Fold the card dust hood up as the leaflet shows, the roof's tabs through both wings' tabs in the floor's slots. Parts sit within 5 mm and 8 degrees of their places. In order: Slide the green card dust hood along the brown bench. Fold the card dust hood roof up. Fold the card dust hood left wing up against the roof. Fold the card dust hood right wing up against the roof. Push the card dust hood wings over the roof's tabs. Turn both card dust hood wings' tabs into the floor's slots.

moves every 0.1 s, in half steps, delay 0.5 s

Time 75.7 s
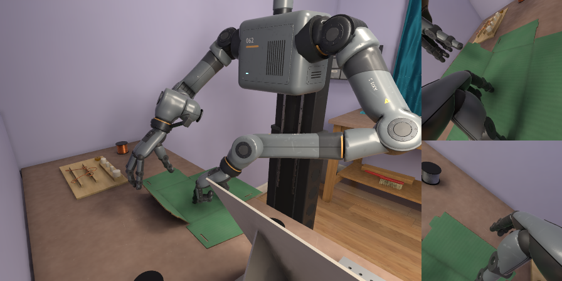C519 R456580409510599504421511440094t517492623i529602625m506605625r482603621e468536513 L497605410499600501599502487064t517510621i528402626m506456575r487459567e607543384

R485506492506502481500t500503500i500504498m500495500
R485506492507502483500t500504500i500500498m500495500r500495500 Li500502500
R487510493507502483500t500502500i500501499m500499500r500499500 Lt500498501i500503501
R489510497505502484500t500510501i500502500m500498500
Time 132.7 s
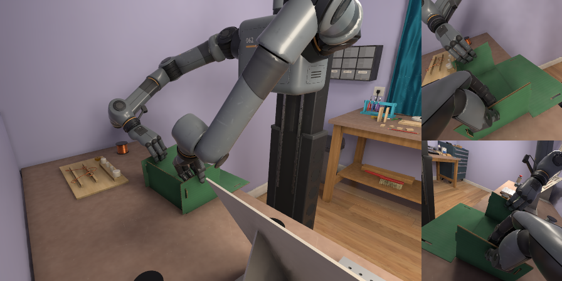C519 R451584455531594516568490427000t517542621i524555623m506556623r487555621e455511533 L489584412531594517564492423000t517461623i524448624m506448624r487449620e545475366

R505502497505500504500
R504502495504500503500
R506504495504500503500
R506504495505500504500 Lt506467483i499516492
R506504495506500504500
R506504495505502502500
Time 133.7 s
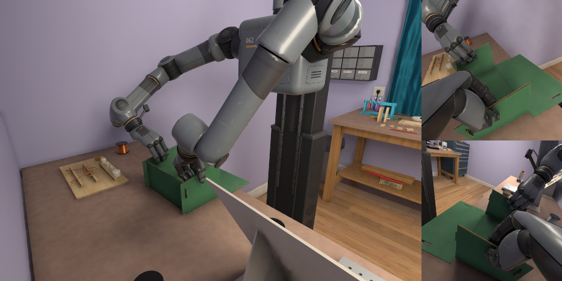C519 R453584454527594520568496427000t517542621i524555623m506556623r487555621e454510532 L489584412531594517564492423000t517461623i524448624m506448624r487449620e545475366

hold
hold
R504504498
R500502500t506528485r500495498
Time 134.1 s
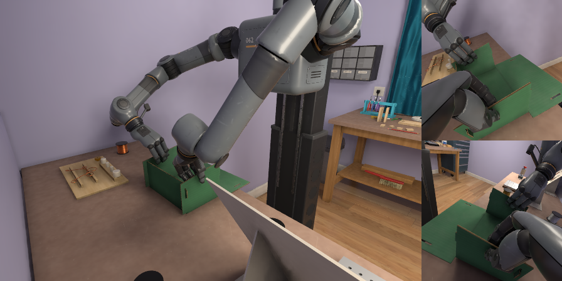C519 R453584453525594523568499427000t517541621i524554623m506555623r487555621e454509531 L489584412531594516564492423000t517461623i524448624m506448624r487449620e545475366

R498502501
R497502504
R497502504
R496502506
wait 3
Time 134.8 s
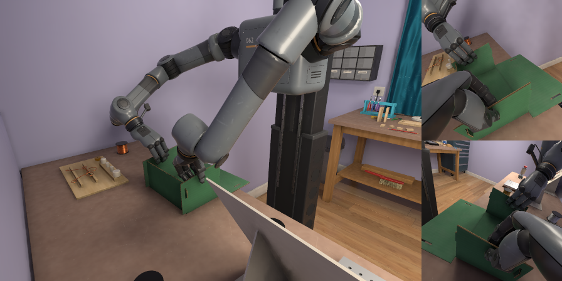C519 R453584453525594523568500427000t518541621i524555623m506555623r487555621e453509531 L489584412531594517564492423000t517461623i524448624m506448624r487449620e545475366

R502502499
R503502496
R504504494
R505504493
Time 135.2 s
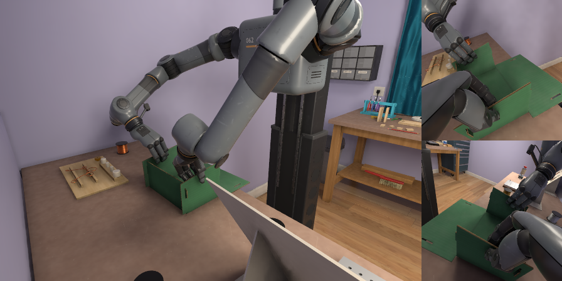C519 R453584454525594523568499427000t518541621i524555623m506555623r487555621e454509532 L489584412531594517564492423000t517461623i524448624m506448624r487449620e545475366

R507504492
hold
R506504495
hold
R504504495
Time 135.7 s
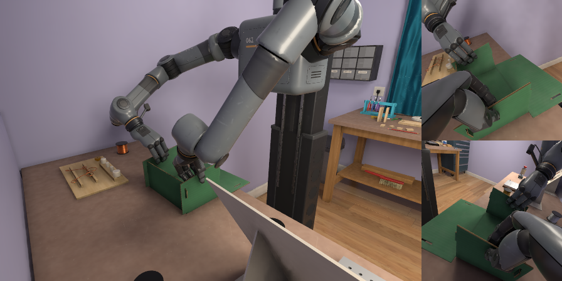C519 R453584453525594523568499427000t518541622i524555623m506555623r487555621e454509531 L489584412531594517564492423000t517461623i524448624m506448624r487449620e545475366

R502502499
hold
R500504500
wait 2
R499498498498500501500 L500498496501496506500
R498492496496500505500 L498492492504492512500
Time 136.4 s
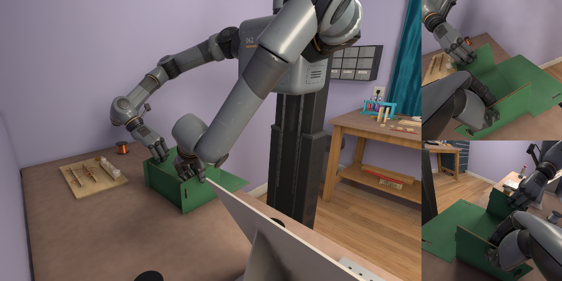C519 R454584453525594523568500427000t518541622i524554623m506555623r487555621e453509531 L489584412531594517564492423000t517461623i524448624m506448624r487449620e545475366

R498488492495502507500 L495488491502494513500
R498488492493502508500 L496490493496498509500
R498490492493500508500 L497492495493500508500
R496494493493500508500 L496492497493500508500
R496494493491502509500 L495492496491500509500
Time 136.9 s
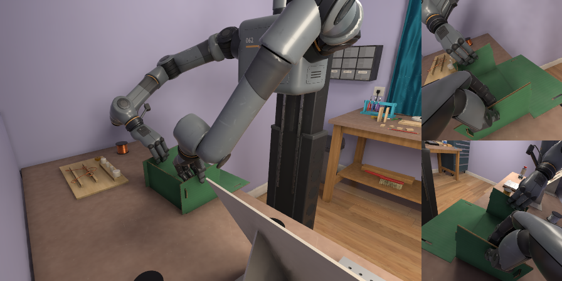C519 R453583453525594522568499427000t518541622i524554623m506555623r487555621e453509531 L489584411528594518565495424000t517461623i524448624m506448624r487448621e546475365

R496494493489502510500 L494492492489500510500
R498494492489500510500 L496490493490500512500
R501494493490500512500 L499490494490500512500
R501494493490502512500 L499492494490500512500
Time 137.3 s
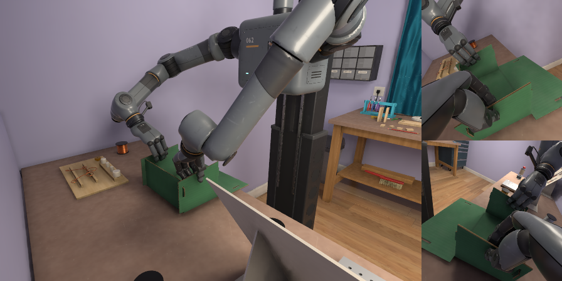C519 R453581451519597518568500427000t518541622i524554623m506555623r487555621e454508533 L488582410521596516566498425000t517461623i524448624m506448624r487448621e550475362

R501494493488502513500 L498492492488500513500
R499494494487502514500 L498492492488500513500i499515493r500507497
R500494496488500515500 L499490494487500514500
R503496496489500514500 L500492496488500515500
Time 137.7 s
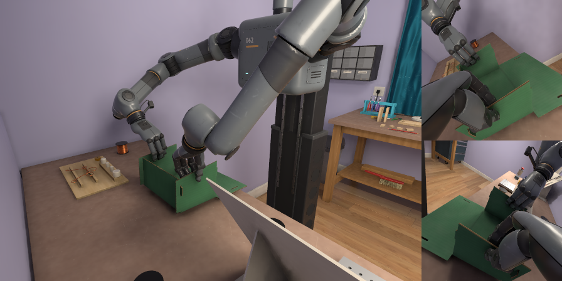C519 R452580450513599511568499426000t518541622i524554623m506555623r487555621e454506536 L487580408514599509566497425000t517461623i524448624m506447624r487448621e552472362

R504498495488502515500 L501492493488500515500
R504498495487502514500 L503494492488502515500
R505498497487502514500 L504494494486502516500
R508500498486502516500 L505494497486500516500
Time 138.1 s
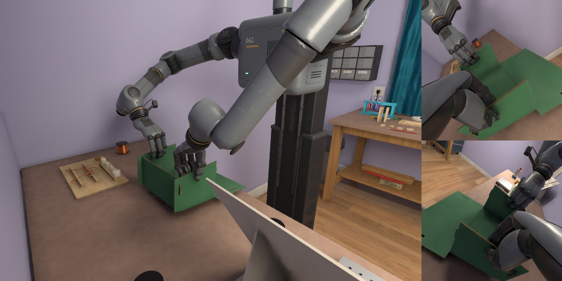C519 R451578448504600502567499426000t518541622i524554623m506555623r487555621e455505540 L486579406506600501566497425000t517461623i524448624m506447624r487448621e555470360

R508500498486500516500 L507494496486500516500
R510500497486500516500 L509496495486500516500
R513502498486502516500 L509498495486500516500
R513504500486502516500 L510498497486500516500m500509494r500508496
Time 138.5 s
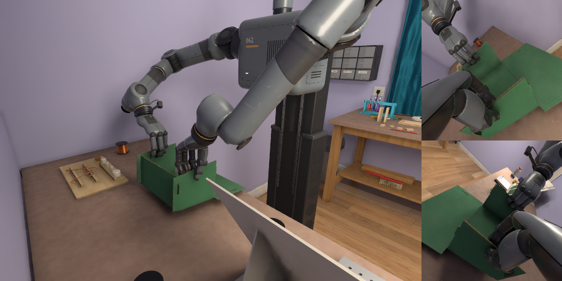C519 R452577447494600494566499425000t518541622i524554623m506555623r487555621e456503544 L486577404495600493565498424000t517461623i524448624m506447624r487448621e559469359

R514506502486500516500 L512500501486500516500
R515504503487500518500 L512502501484500517500
R515504503488502515500 L512502501486500516500
R510506502491502509500 L507500501492500511500
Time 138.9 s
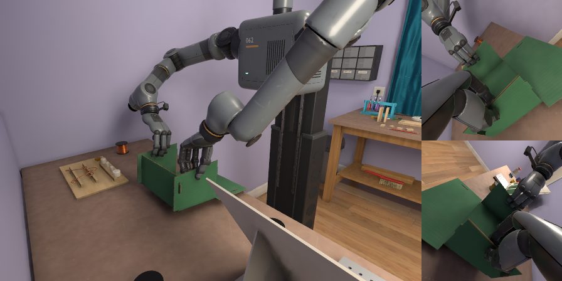C519 R453576446483597484566499425000t518541622i524554623m506555623r487555621e458502549 L488576403484597483566497425000t517461623i524448624m506447624r487448621e564469358

R503504501
hold
hold
R500502500501500502500 L498498501
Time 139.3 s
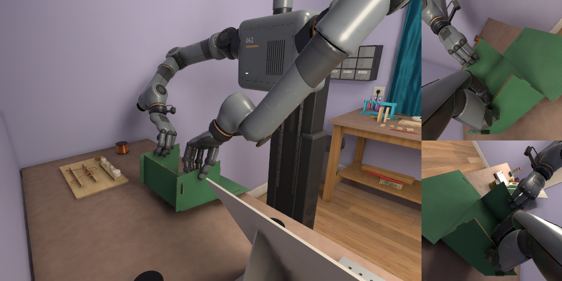C519 R455577446472593475566500425000t518541622i524554623m506555623r487555621e460500553 L490576403473593473565497424000t518461623i524448624m506447624r487448621e567470356

R500496500e499492498 L500492500e498490501
R500484500e500482500 L500480500e498480501
R500470500e500468500 L500468500e500468500
R500458500e501458502 L500456500e500458500
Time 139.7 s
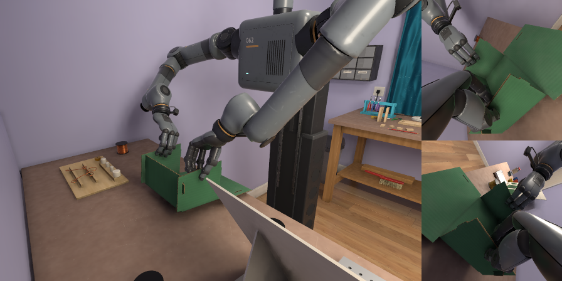C519 R456577446470591473565499424000t518541622i524554623m506555623r487555621e461500555 L490576403471591472565497424000t518461623i524448624m506447624r487448621e569471356

R500448500r500497499e501450502 L500446500e503450501
R501446502e501448502 L500446500e503448501
R501450502e501450502 L501450502e501450502
R500458500e500458500 L500458500e500458500
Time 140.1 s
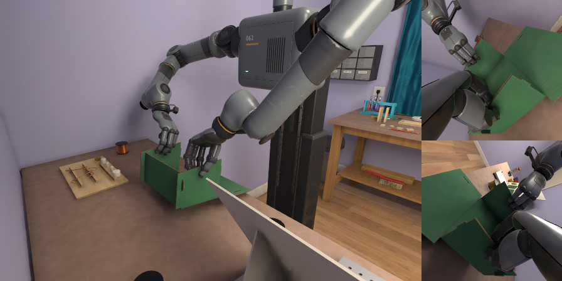C519 R456574446469591473565500424000t518541622i524554623m506555623r487554621e461498555 L490574403471591472565497424000t518461623i524448624m506447624r487448621e569469356

R499460498e500460500 L500460500e502462499
R500460500e500458500 L499460498e502460499
R502460499e500458500 L500460500e502460499
R502456499e500458500 L500456500e502458499
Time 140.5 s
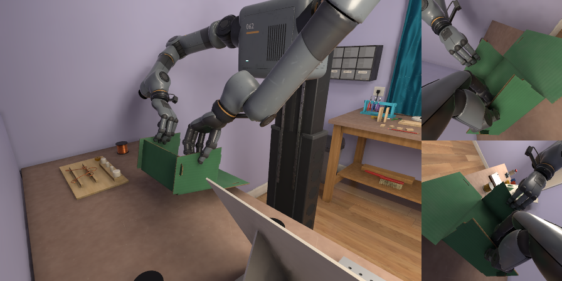C519 R456563446469591473565500424000t518541622i524554623m506555623r487554621e461488555 L490562403470591471565497424000t517461623i524448624m506447623r487448621e569458356

R500456500e500456500 L501456502e502458499
R501456502e500456500 L500456500e500456500
R500460500e500458500 L500460500e500460500
R500462500e500460500 L500462500e500462500
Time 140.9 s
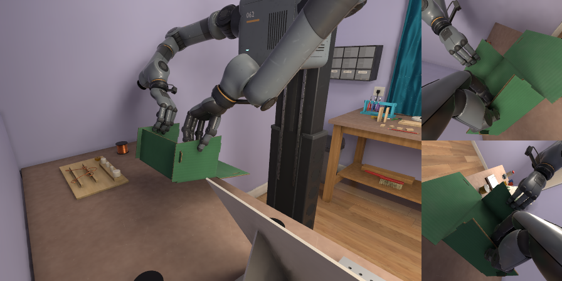C519 R456555446469591473565500424000t518541622i524554623m506555623r487554621e461479555 L490554403470591471565497424000t517461623i524448624m506448623r487448621e569449356

R500470500e499466498 L500470500e499470498
R500482500e501476497 L500480500e499480498
hold
hold
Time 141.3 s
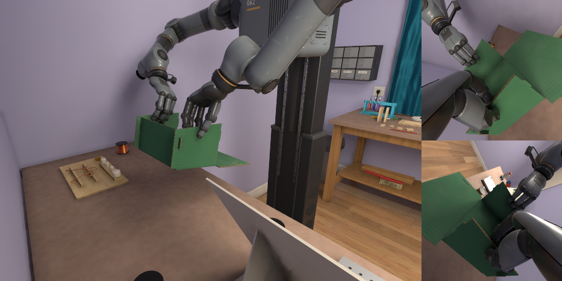C519 R456545446469591473565500424000t518541622i524554623m506555623r487554621e461470555 L490544403470591471565497424000t517461623i524448624m506448623r487448621e569440356

hold
Lt504468483i499514494m500508496
hold
R503498501
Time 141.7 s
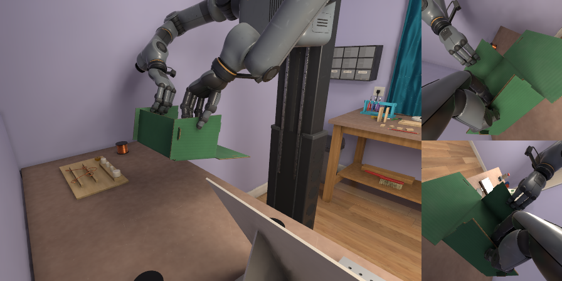C519 R456540446469591473566500424000t518541622i524554623m506555623r487554621e461463555 L490539403471591471565497424000t517461623i524448624m506448623r487448621e569433356

Re491480491
Re485464488
Re484460486
Rt504529484m500494497e486464487
Re488468486
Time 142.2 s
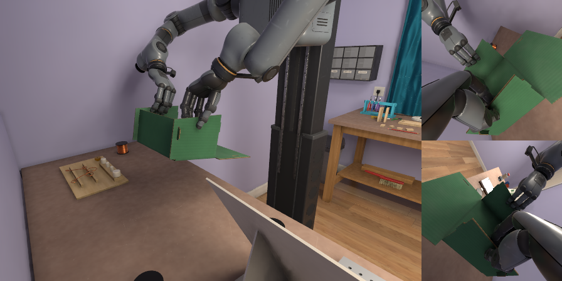C519 R456540446469591473565500424000t518541622i524554623m506555623r487554621e461463555 L490539403471591471565497424000t517461623i524448624m506447624r487448621e568433356

Re489472483
Re489474483
Re492476488
hold
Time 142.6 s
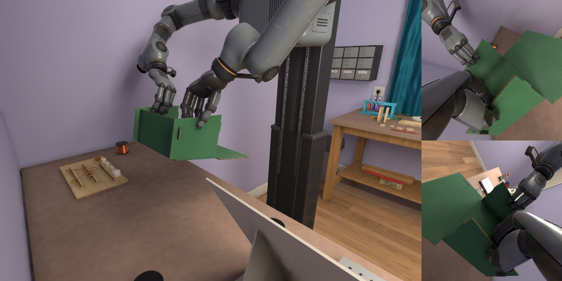C519 R456540446469591473565500424000t518541622i524554623m506555623r487554621e459457553 L490539403470591471565497424000t517461623i524448624m506447624r487448621e569433356

hold
R500500500
hold
hold
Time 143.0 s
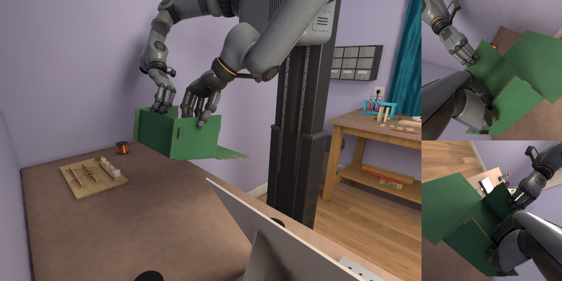C519 R456540446469591473565500424000t517541622i524554623m506555623r487554621e456450549 L490539403471591471565497424000t517461623i524448624m506447624r487448621e568433356

R504500498498500501500 L502500499499498503500
R505502497497500504500 L504502498497498504500
R508504498496500506500 L506502499496500506500
R510504497495502507500 L506502499495500507500
R511502495493502508500 L508504498495500507500
R512502496493500508500 L510504497495500507500
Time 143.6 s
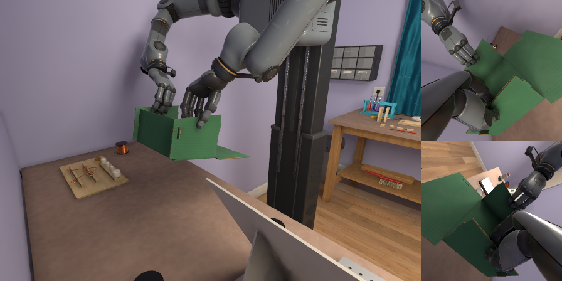C519 R456540446469591473565500424000t517541622i524554623m506555623r487554621e456449549 L490539403470591471565497424000t517461623i524448624m506447624r487448621e569433356

R510506497493500508500 L510504497494500510500
R511506499493502508500 L510504497492498511500
R513506498492502511500 L510504497492498511500
R513506500490500512500 L512504496492500511500
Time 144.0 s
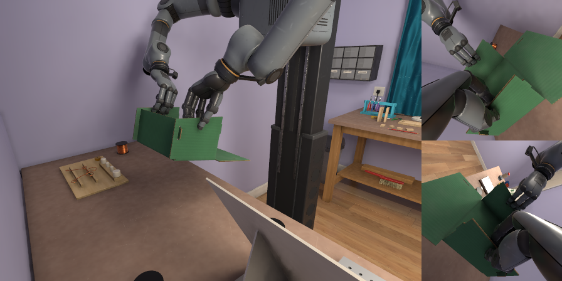C519 R457540445466589471565500424000t517541622i524554623m506555623r487554621e456450549 L491539402468589469565497424000t517461623i524448624m506447624r487448621e570435355

R515508499490500512500 L512506496492500511500
R515510499492502511500 L513508498492500511500e522526495
R514508497490502512500 L512508496491500513500e525532496
R516508496490500512500t505529484r500498500e500514500 L513510495491500513500e526532494
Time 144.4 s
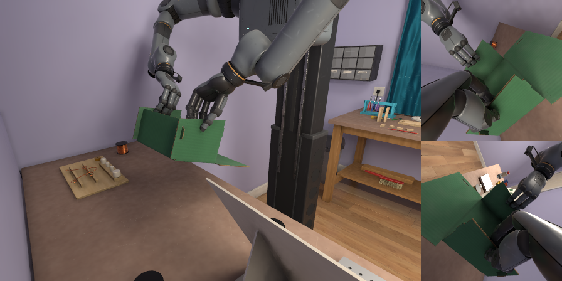C519 R459541444460585466565500424000t517541622i524554623m506555623r487555621e457451550 L493540401461585464565497424000t517461623i524448624m506448624r487448621e573438355

R516510496490500512500e501518497 L514510497491500513500e524528494
R517512498490502512500e500518496 L514510497491500513500e523532497
R515510499490502512500r500496499e500518496 L513508498491500513500e524528499
R517510498490500512500e500520496 L514510497490500512500e522526500
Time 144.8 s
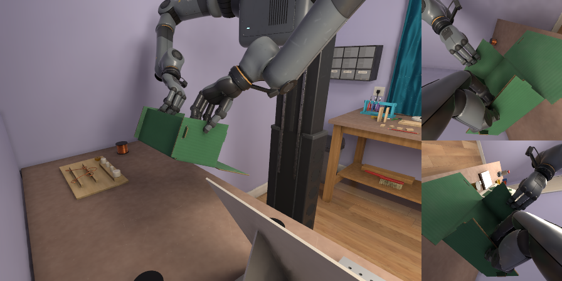C519 R462543444453579461564500423000t517541622i524554623m506555623r487554621e456452549 L495542401455579459565498424000t517461623i524448624m506448624r487448621e577442354

R516510496493500513500e499520494 L514512497492500511500
R513512495493502513500 L513512498493498513500
R513512495492502511500 L512510496493498513500
R513512498490500512500 L513510498492500511500
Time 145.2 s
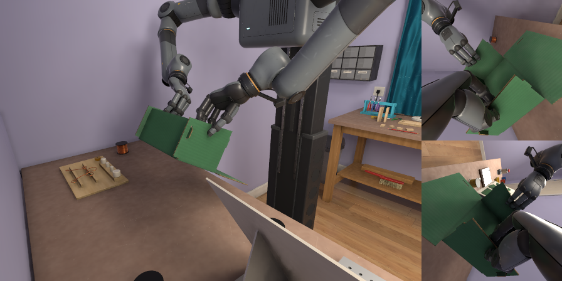C519 R465545443446571455564500423000t517541622i524554623m506555623r487555621e456455549 L498543399447572454564498423000t517461623i524448624m506448624r487448621e582448353

R513512500492500511500 L510510497492500511500
R513512498491502509500 L511510499492500511500
R513512498493502508500 L510510497494500510500
R512510496494500510500 L509510495496500509500
